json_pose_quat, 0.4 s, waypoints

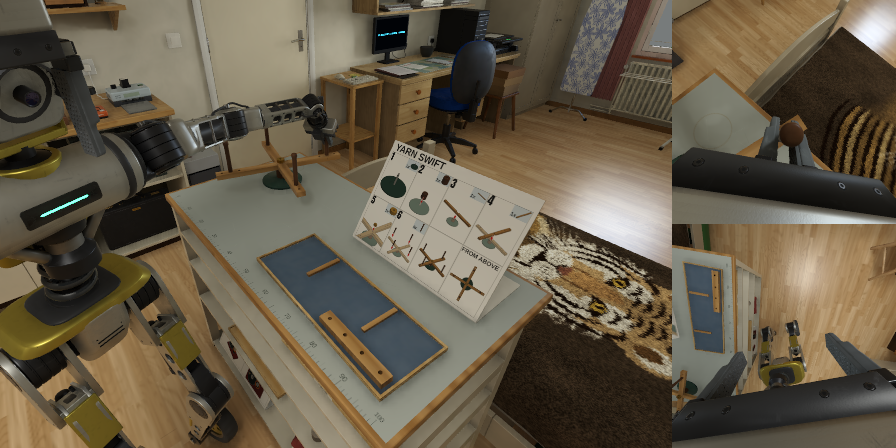R 386 -115 530, 0 0 -100, 0 -100 0, 110. L 50 905 124, -10 59 -80, 99 16 0, 14. Base. Camera 742 -223 661, -41 71 -57, 87 50 0
{"right": {"position": [0.386, -0.115, 0.530], "rotation": [0.000, 1.000, 0.000, 0.000], "gripper": 0.110}, "left": {"position": [0.050, 0.905, 0.124], "rotation": [0.242, -0.617, -0.721, -0.205], "gripper": 0.014}, "base": [0.000, 0.000, 0.000]}

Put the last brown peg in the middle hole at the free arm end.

{"left": {"gripper": 0.036}}
